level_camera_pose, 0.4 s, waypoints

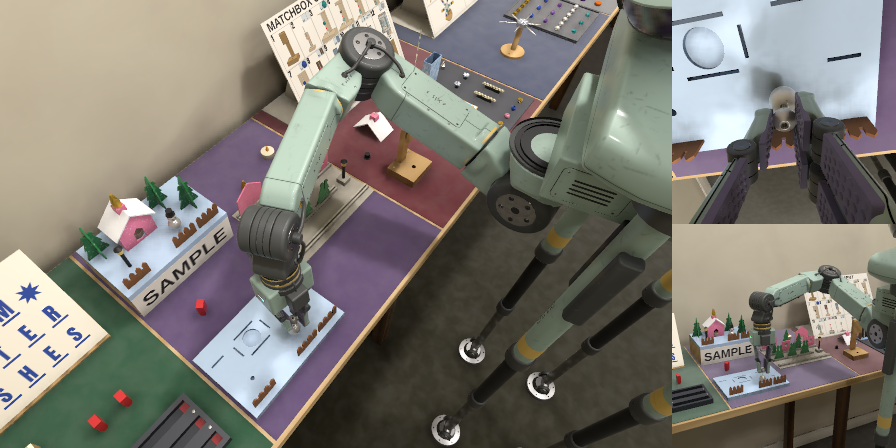R -75 753 329, 5 100 -7, 74 0 67, 15. Base. Camera 827, 0 82 58, 100 0 0
R481688332505600493574500567015 B500500500

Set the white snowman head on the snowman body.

R481691332505600494574500567000
